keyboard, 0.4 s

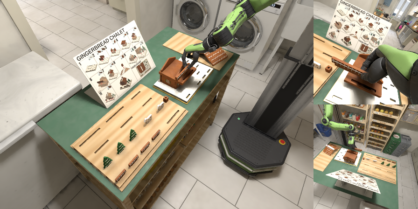R 148 661 776, -19 97 -14, -81 -8 58, 4, tips 15 35 124, 23 54 125, 6 54 125, -10 43 56. Base. Camera 836, -1 78 62, 100 1 0

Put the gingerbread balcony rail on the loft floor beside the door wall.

> x4 B -66 0 0.0
